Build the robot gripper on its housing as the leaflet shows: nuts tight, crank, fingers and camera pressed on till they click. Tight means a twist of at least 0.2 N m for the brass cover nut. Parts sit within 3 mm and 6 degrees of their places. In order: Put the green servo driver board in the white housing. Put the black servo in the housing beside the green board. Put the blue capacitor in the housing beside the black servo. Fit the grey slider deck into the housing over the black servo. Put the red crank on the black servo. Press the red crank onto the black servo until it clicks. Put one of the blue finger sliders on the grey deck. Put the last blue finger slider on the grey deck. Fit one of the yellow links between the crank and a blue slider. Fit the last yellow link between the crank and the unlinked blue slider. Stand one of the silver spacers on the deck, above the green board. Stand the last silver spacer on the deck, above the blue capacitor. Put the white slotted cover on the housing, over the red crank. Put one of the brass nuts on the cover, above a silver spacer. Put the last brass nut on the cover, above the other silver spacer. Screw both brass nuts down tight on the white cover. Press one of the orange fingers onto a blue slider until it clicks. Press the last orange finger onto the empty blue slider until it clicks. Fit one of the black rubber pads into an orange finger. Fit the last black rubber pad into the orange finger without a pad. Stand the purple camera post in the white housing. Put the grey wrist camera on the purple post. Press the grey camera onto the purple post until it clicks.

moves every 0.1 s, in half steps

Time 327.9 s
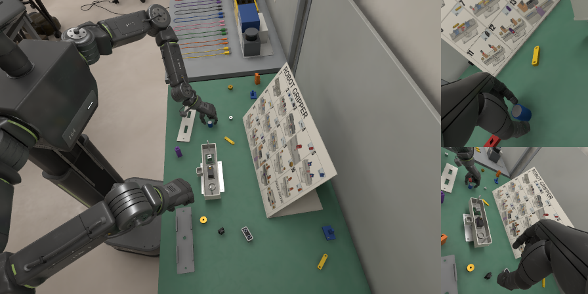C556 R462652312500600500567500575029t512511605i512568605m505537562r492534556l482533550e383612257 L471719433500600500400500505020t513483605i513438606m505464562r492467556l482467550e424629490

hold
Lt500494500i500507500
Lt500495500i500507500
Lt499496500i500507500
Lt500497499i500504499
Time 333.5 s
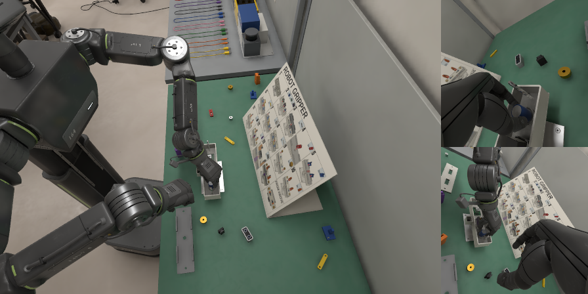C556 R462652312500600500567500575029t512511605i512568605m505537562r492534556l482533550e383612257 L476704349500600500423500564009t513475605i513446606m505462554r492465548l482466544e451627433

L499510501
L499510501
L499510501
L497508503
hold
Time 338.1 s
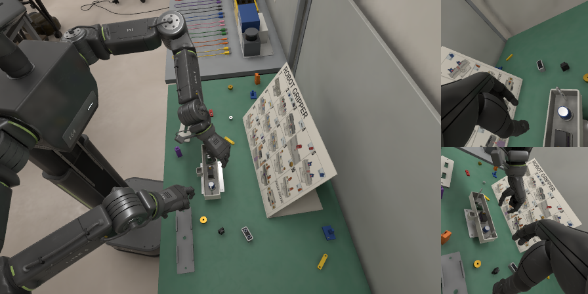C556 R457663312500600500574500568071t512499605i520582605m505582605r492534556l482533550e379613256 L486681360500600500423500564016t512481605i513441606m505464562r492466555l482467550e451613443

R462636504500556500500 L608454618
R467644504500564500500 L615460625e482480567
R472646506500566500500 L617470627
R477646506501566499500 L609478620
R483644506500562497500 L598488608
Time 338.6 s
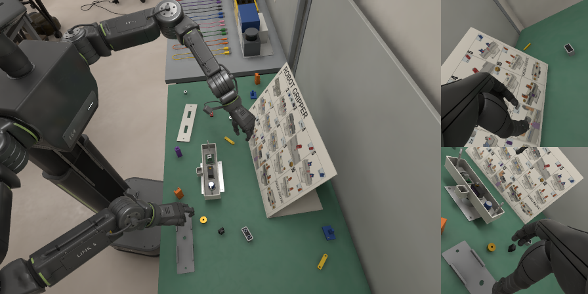C556 R452690312499600500594501533069t512499605i520580606m505580605r492534556l482533550e377622255 L508675382499600500423500564016t512481605i513441606m505464562r492466555l482467550e448610455

R487636504500550497500 L577496587
R492622503500538497500e528566522 L555500563
R493598501e523552520 L531502537
R496572501e518536515 L514500520
hold
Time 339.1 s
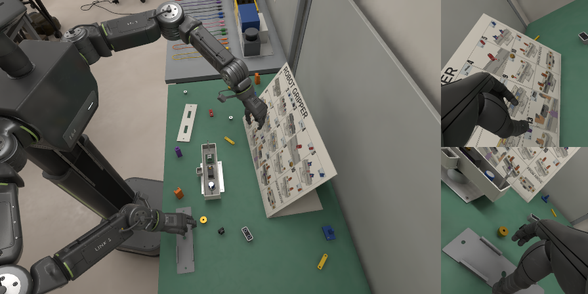C556 R451710313500600500599500513069t512499605i520580606m505580605r492534556l482533550e381633258 L517675392500600500423500564016t512481605i513441606m505464562r492466555l482467550e447613458

R496520501
R497508500
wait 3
R499498501
hold
L496498499
R500498503
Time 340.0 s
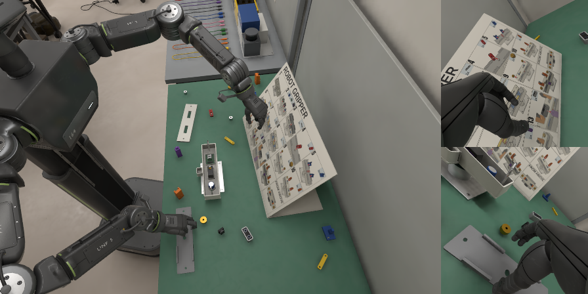C556 R451712313500600500599500513069t512499605i520580606m505580605r492534556l482533550e382635259 L517675392500600500423500564016t512481605i513441606m505464562r492466555l482467550e447613458

hold
hold
hold
R497500503
R497514508500502500500
R496530516
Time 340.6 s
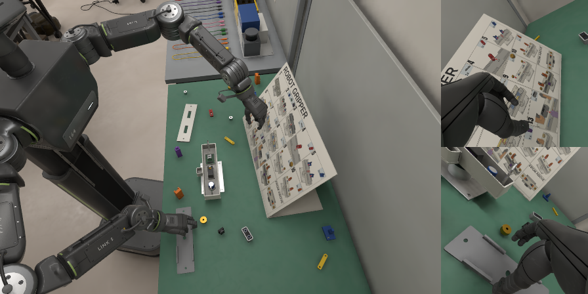C556 R451713313500600500599500513069t512499605i520580606m505580605r492534556l482533550e382635259 L517675392500600500423500564016t512481605i513441606m505464562r492466555l482467550e447613458

R497546514499502499500
R497552511
R497546506
R497536503
R499520501500500500500
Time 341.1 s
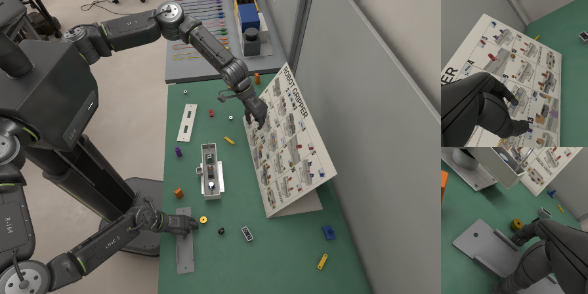C556 R451722315500600500599500512069t512499605i520580606m505580605r492534556l482533550e384641262 L517675392500600500423500564016t512481605i513441606m505464562r492466555l482467550e447613458

hold
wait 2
Rt500499500
Rt500504500i500498500m500497500r500500499
Rt501511501i499494501m500493500r500500497l501500498
Rt501519501i499490501m500489500
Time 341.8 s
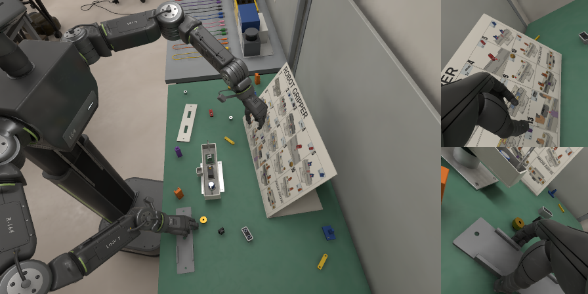C556 R451722315500600500599500512063t513502605i520577606m505578605r492534554l482533549e384641262 L517675392500600500423500564016t512481605i513441606m505464562r492466555l482467550e447613458

Rt501521499i499489500m500488499l501500498
Rt501519498i500491499m500491499r500500498l501500498
Rm500491499r500500498
Rt501520497i500491499m500490498r500500498l500500498
Rt501521497i499490499m500489498r500500498l500500498
Rt501522497r500500498
hold
R499492501r500501498l500501499
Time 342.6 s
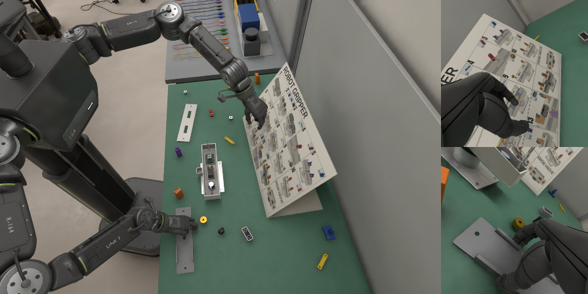C556 R451722315500600500599500512053t513507605i519572605m505572605r492533549l482533545e384641262 L517675392500600500423500564016t512481605i513441606m505464562r492466555l482467550e447613458

R500474503
R501448510
R506422520e510466493
R510404535499502499500e523460497
R517394551497502500500i500490500r500501499l500501499
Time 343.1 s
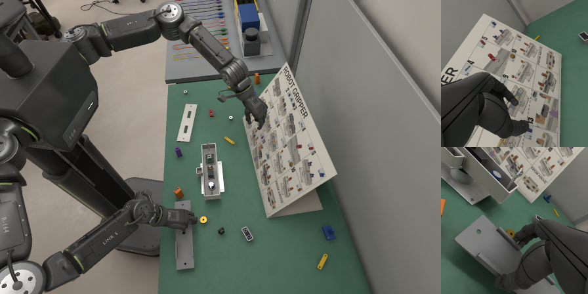C556 R452711318500600500599500512053t513507605i519572605m505572605r492534548l482534544e385637261 L517675392500600500423500564016t512481605i513441606m505464562r492466555l482467550e447613458

R524394569
R530400583496502501500 L499500501
R533410595
R536420603494502500500
R539428609r499501499e599490570
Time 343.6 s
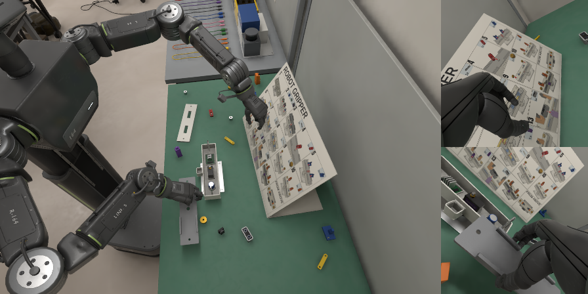C556 R458694334500600497599500510053t513507605i520572605m505572605r492535547l482535543e397633266 L517675392500600500423500564016t512481605i513441606m505464562r492466555l482467550e447613458

R540436613e599488579
R542444617497500500500e604474591
R542452620497500500500e605450601
R542462623496502499500e605430615
R543472624e597416624
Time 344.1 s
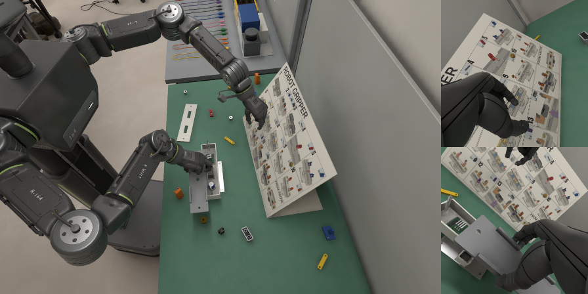C556 R467685356500600495600501509053t513507605i520572605m505572605r491536547l482535543e417627283 L517675392500600500423500564016t512481605i513441606m505464562r492466555l482467550e447613458

R542484617e580432624
R540498607e561462617
R530510586499500499500e541492595
R520522559e526510568
R511524534
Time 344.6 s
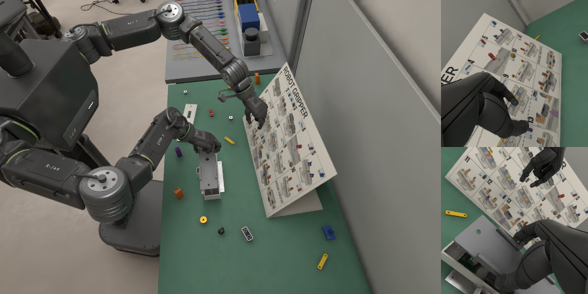C556 R474685374500600493600501509053t513507605i520572605m505572605r491536547l482535543e428619303 L517675392500600500423500564016t512481605i513441606m505464562r492466555l482467550e447613458

R504524516
R500516506
hold
hold
hold
hold
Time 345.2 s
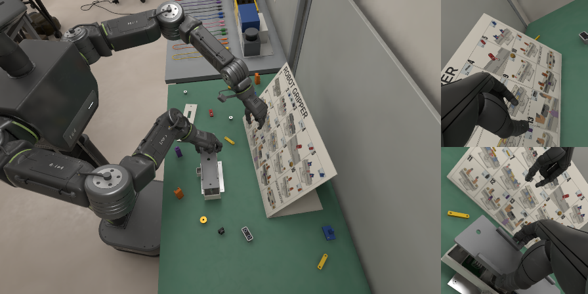C556 R474688375500600494600500509053t513507605i520572605m505572605r491536547l482535543e429621306 L517675392500600500423500564016t512481605i513441606m505464562r492466555l482467550e447613458

hold
hold
R497498497
R496498496
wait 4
R499506499497502500500
R500510497493502499500
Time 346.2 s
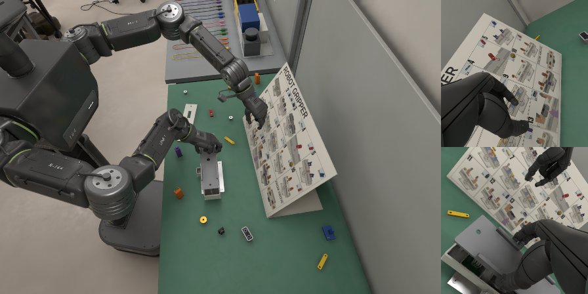C556 R474688375500600494600500509053t513507605i520572605m505572605r491536547l482535543e429622305 L517675392500600500423500564016t512481605i513441606m505464562r492466555l482467550e447613458

R499516499
R499516499
R497514497
R497508497
hold
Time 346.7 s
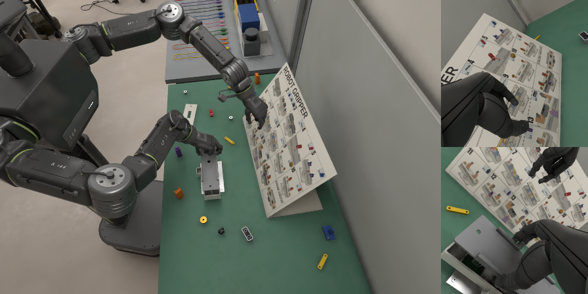C556 R474691374501600491600500508053t513507605i520572605m505572605r491536547l482535543e429623307 L517675392500600500423500564016t512481605i513441606m505464562r492466555l482467550e447613458

hold
hold
R497502500
R497504500497498500500
R497508500
R497508500
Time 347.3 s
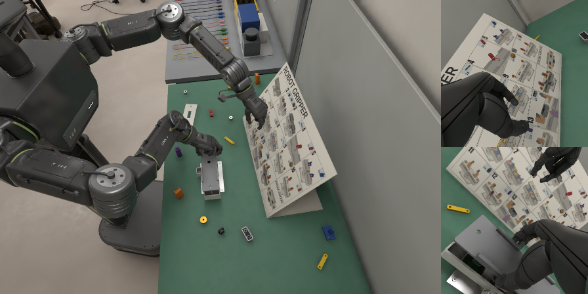C556 R474692374501599490600500509053t513507605i520572605m505572605r491536547l482535543e430624307 L517675392500600500423500564016t512481605i513441606m505464562r492466555l482467550e447613458

R497508500500500500500
R497508500
hold
R497502497
hold
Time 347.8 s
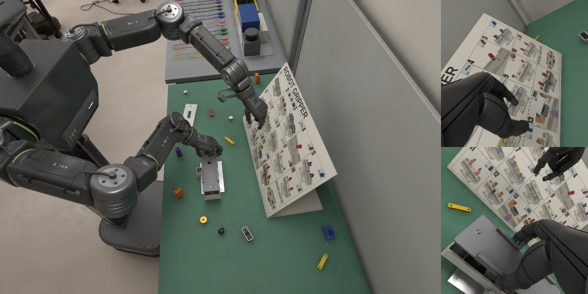C556 R474694375500599490600500509053t513507605i520572605m505572605r491536547l482535543e430625308 L517675392500600500423500564016t512481605i513441606m505464562r492466555l482467550e447613458

hold
hold
R497508500
R497518500
R497528500
R499532499e500516508
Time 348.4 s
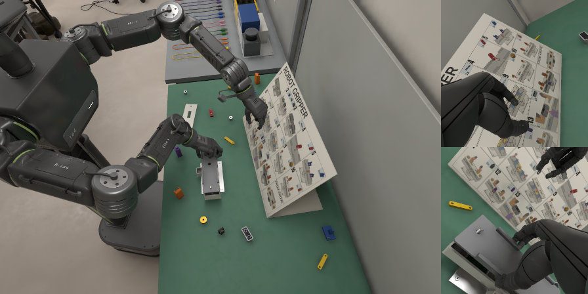C556 R474697374500599490600501509053t513507605i520572605m505572605r491536547l482535543e429626308 L517675392500600500423500564016t512481605i513441606m505464562r492466555l482467550e447613458

R497532497
R497532497
R496526499
R497518500
hold
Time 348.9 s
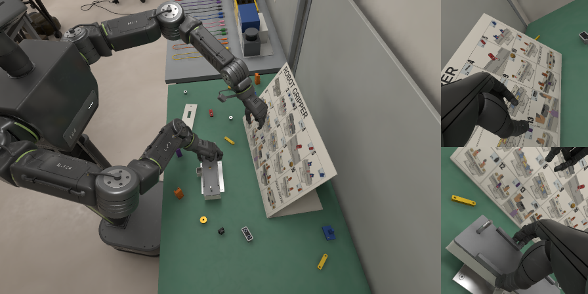C556 R474702374500599490600501509053t513507605i520572605m505572605r491536547l482535543e429629309 L517675392500600500423500564016t512481605i513441606m505464562r492466555l482467550e447613458

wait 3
Rt501516499i499492500m500491499
Rt500506500i500497500m500497500
Rt500499500i500501500m500501500
Rt500499500i500501500m500501500
Rt500499500i500502500m500502500
Rt500498500i500502500m500502500
R497494497t500497500i500503500m500503500
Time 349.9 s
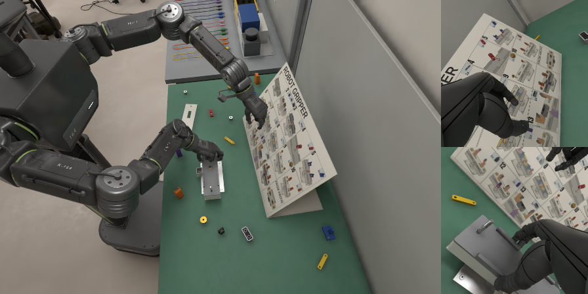C556 R474702374500599490600500509059t513503605i520575605m505575605r491536547l482535543e429629309 L517675392500600500423500564016t512481605i513441606m505464562r492466555l482467550e447613458

R499486499i500503500m500504500r500500501l500500501
R499474499i500503500r500500503l500500502
R499464499t500499500r501497504l500499502
R497452500r500499505l501498504
R497444500t500499499l500499503e503464492
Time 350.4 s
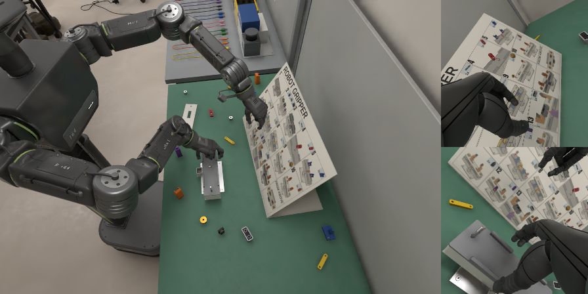C556 R474698374501599490600500509065t513501605i520578606m505579605r492534551l482534546e429627308 L517675392500600500423500564016t512481605i513441606m505464562r492466555l482467550e447613458

R496438499r500500503l500500503
R497438497r500499502
R499448493r500500502
R499464487l500500501
Rr500500501
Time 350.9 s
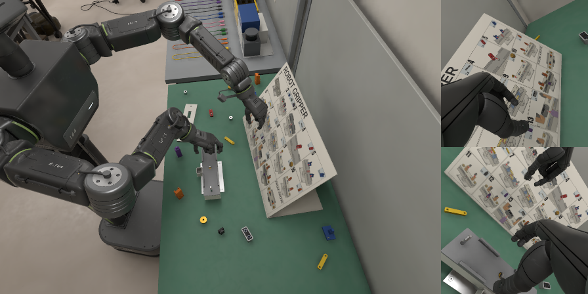C556 R474687373501599490600500509065t513500604i520578606m505579605r492534555l481534549e429621306 L517675392500600500423500564016t512481605i513441606m505464562r492466555l482467550e447613458

R497490492
hold
Rl501499501
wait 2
R499498499 Li500499500
Lt500507501i499491501
Lt500517501i499481501
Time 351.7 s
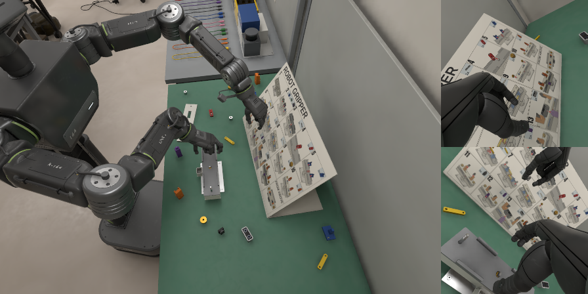C556 R474687373500599490600500509065t513500604i520578606m505579605r492534555l482533550e429620305 L517675392500600500423500564019t512482605i512438606m505463562r492466555l482467550e447613458

Lt500525499i500475499
Lt501522497i501480497
hold
hold
hold
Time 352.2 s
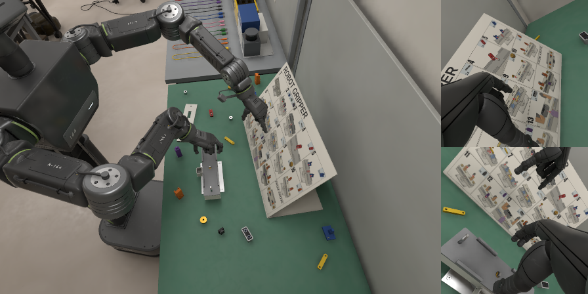C556 R474686373500599490600500509065t513500604i520578606m505579605r492534555l482533550e429620305 L517675392500600500423500564060t513510603i513411604m505463562r492466555l482467550e447613458

Lt500501500
R497488494e500482497 L489498509t500492500i500505502
R500466486 L475496526t500487496i500510499
R503438466503500500500e489436472 L456496553500494500500t500485489i500511495e476486558
R504408445504500501500e477422446 L435496582500484500500t500487488i500511489e458474585
R508388421507500501500e461418422 L417504609500472500500t500489491i500510488e441478608
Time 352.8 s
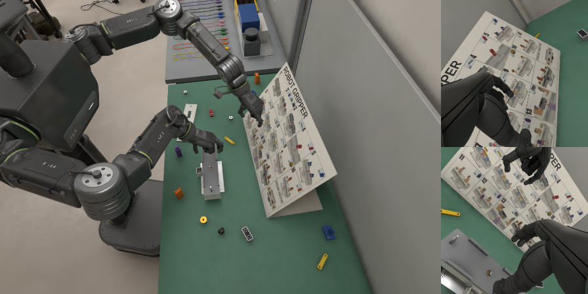C556 R475680369500600491600500509065t513500604i520578606m505579605r492534555l482533550e428613302 L513675398500600500422500562036t513493594i513425599m505463562r492466555l482467550e444611465

R511378398508500500500e446428404 L403510623500460500500t501489496i501510492
R514380378511500500500e432442393 L397522632500452500500t501491499i501510497
R516388364511500500500e420452390 L395530632499444501500t501495499i501505499
R516404359511500500500e416480391 L396540633500440503500t500499500i500505500
R516424361510500501500 L397550632500436503500i500503500
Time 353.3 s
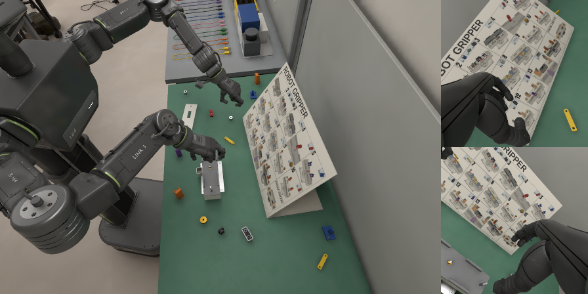C556 R478658348500600497600500509065t513500604i520578606m505579605r492534555l482533550e416601282 L495679423501600500407501536018t514481590i514438591m505463562r492466555l482467550e428611488

R515448377 L400562629501436501500
R512472402 L404576625501436501500t500502500
R508488432 L411592618501440501500t500498499i501504499m500500499r500500499l500500499
R504496462 L420610606500444500500t500498500i500501500m500500501r500500501l500501500
L433620588500454500500t500498499i500502499m499500500r499500500
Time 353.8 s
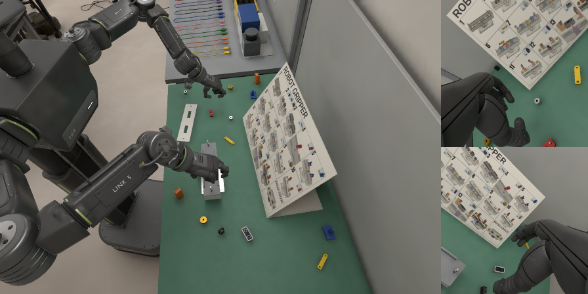C556 R480652331500600500600500509065t513500604i520578606m505579605r492534555l482533550e406603272 L479691444500600500400500500016t514481590i514442591m505463562r492466555l482467549e412618500

L448624567500464500500t500499500i499498500m500500501r500500501l500500501
L463614543
L477592523503488500500
L486564511e524520484
L493536504e520508489
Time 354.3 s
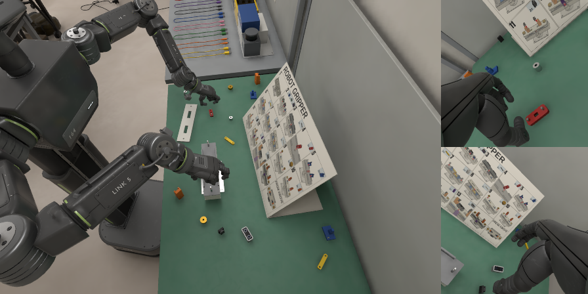C556 R480652330500600500600500509065t513500604i520578606m505579605r492534555l482533550e406603271 L471714455500600500402500481015t514480590i514441591m505463563r492466556l482467550e412625499

R496498499
L497504500500500500500t500501500
hold
hold
hold
L500514486
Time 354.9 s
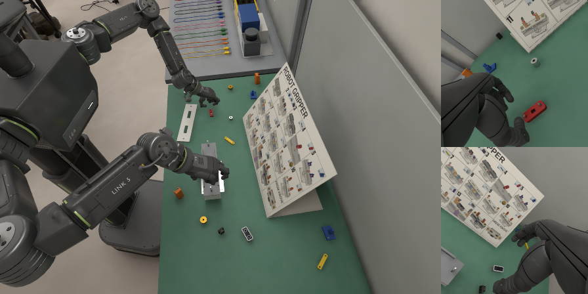C556 R480652330500600500600500509065t513500604i520578606m505579605r492534555l482533550e405603271 L471716455500600500402500480016t514481590i514441591m505463563r492466556l482467550e413625499

L503530477
L501544476
L500548483
L499542493
L497532497
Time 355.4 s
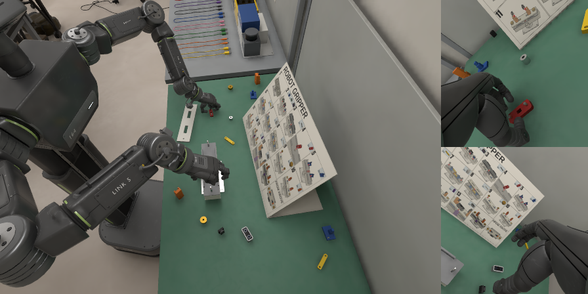C556 R480652329500600500600500509065t513500604i520578606m505579605r492534555l482533550e405603271 L471723452500600500402500480016t514481590i514441591m505463563r492466556l482467550e418629495

L499520499
hold
hold
hold
Li500500501
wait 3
Lt501495500i501505500
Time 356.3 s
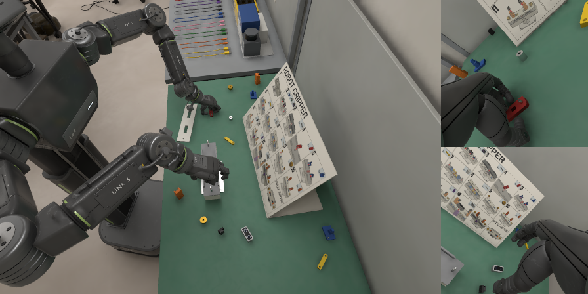C556 R480652329500600500600500509065t513500604i520578606m505579605r492534555l482533550e405603271 L472726452500600500402500480016t514481590i514441591m505463563r492466556l482467550e419630494

hold
hold
Lt500498500i500504501
Li500504501
Lt500498500i500504501
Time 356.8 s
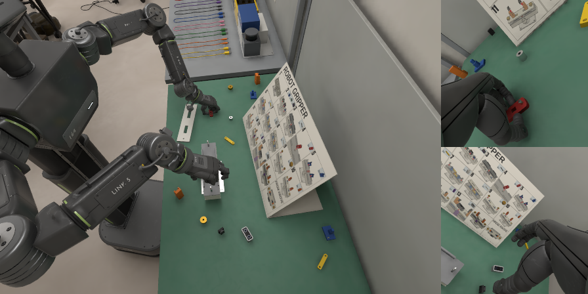C556 R480652329500600500600500509065t513500604i520578606m505579605r492534555l482533550e405603271 L472726452500600500402500481007t514475591i515448592m505463563r492466556l482467550e419630494

Lt500497500i500505500
Lt500500499i500501499
Lt500497498i500503498m500500498r500500498l500500499
Lt501494497i501505497m500500497l500500498
Lr500500497l501500498
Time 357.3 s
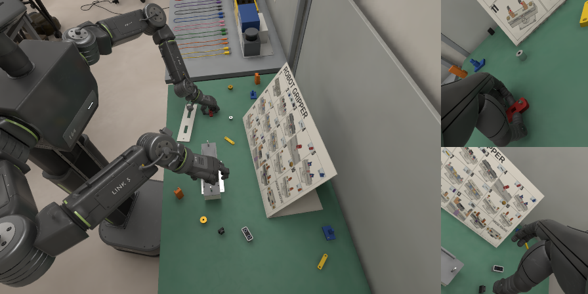C556 R480652329500600500600500509065t513500604i520578606m505579605r492534555l482533550e405603271 L471726452500600500402500481005t515474590i515449591m505463560r492466554l482467549e419630494

Lt501494498i501506498m500500497l501500498
Lr500500498l501500498
Li501507498m500500497r500500498l500500498
Li501507497r500500498l500500498
hold
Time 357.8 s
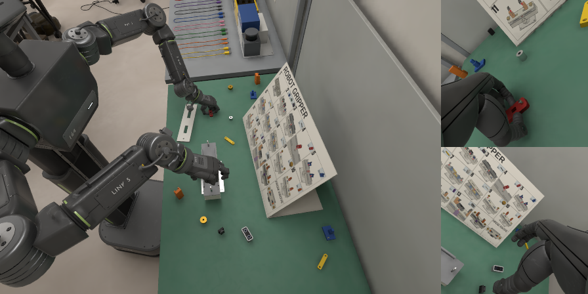C556 R480652329500600500600500509065t513500604i520578606m505579605r492534555l482533550e405603271 L472726452500600500402500481005t515474590i515450591m506463557r492466551l482467546e419630494

Lm500500497r500500498l500500498
L497486497
L499464496r500500498l500499498
L499432484500510500500m500499498r499499498
L500402466500526500500
